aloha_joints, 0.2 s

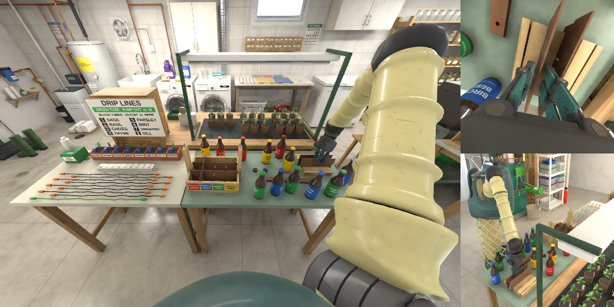R joints 141 42 -37 85 -3 -40 65, 536 -854 893, 0 0 -100, 90 -45 0, 22. Torso joints 654. Base. Camera 128 -44 1515, 70 -34 -62, -44 -90 0
[2.461, 0.734, -0.649, 1.488, -0.050, -0.696, 1.134, 0.20, 0.654, 0.000, 0.000, 0.000]

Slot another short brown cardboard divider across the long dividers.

[2.449, 0.739, -0.642, 1.490, -0.049, -0.682, 1.133, 0.20, 0.654, 0.000, 0.000, 0.000]
